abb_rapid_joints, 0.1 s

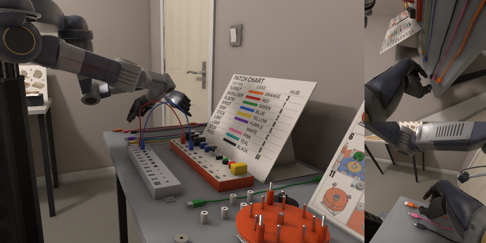R joints -42 73 -77 22 123 -79 -45, 258 302 55, -55 -21 -81, -35 94 0, 11, tips 14 29 124, 15 65 126, 6 44 74, -10 40 66, -22 39 59. L joints 93 48 -81 92 84 -51 -105, 519 397 58, 70 25 -67, -34 94 0, 11, tips 15 -29 124, 16 -65 125, 6 -43 74, -10 -41 66, -21 -39 59. Torso joints 517. Base. Camera 478 -902 316, 1 97 -22, 100 -1 0
T_ROB_R: MoveAbsJ [-42.1,73.3,-77.4,21.6,122.7,-78.8,-44.9], vmax, fine, tool0;
T_ROB_R: g_MoveTo 10.8;
T_ROB_R: Set_thumb [14.5,28.7,124.2];
T_ROB_R: Set_index [14.9,65.2,125.7];
T_ROB_R: Set_middle [6.3,43.8,74.5];
T_ROB_R: Set_ring [-9.7,39.6,65.8];
T_ROB_R: Set_little [-21.7,39.3,59.5];
T_ROB_L: MoveAbsJ [92.9,48.1,-81.0,92.3,83.8,-51.1,-104.8], vmax, fine, tool0;
T_ROB_L: g_MoveTo 10.6;
T_ROB_L: Set_thumb [15.3,-28.6,124.1];
T_ROB_L: Set_index [15.6,-65.3,125.3];
T_ROB_L: Set_middle [6.4,-43.2,74.0];
T_ROB_L: Set_ring [-9.8,-40.5,65.7];
T_ROB_L: Set_little [-21.2,-39.3,59.2];
Set_torso [516.6];
Set_base [0.0,0.0,0.0];

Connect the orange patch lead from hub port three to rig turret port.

T_ROB_R: MoveAbsJ [-41.5,72.5,-77.3,23.0,122.6,-78.3,-44.4], vmax, fine, tool0;
T_ROB_R: g_MoveTo 10.5;
T_ROB_R: Set_thumb [14.3,29.0,124.1];
T_ROB_R: Set_index [14.6,64.9,125.7];
T_ROB_R: Set_middle [6.2,43.9,74.7];
T_ROB_R: Set_ring [-9.7,39.8,65.0];
T_ROB_R: Set_little [-21.3,39.3,58.9];
T_ROB_L: MoveAbsJ [93.3,47.0,-81.3,91.9,83.7,-50.3,-106.7], vmax, fine, tool0;
T_ROB_L: Set_thumb [15.2,-28.0,124.1];
T_ROB_L: Set_index [15.5,-64.2,125.3];
T_ROB_L: Set_middle [6.3,-43.5,73.9];
T_ROB_L: Set_ring [-9.9,-40.6,65.3];
T_ROB_L: Set_little [-21.1,-39.7,58.9];
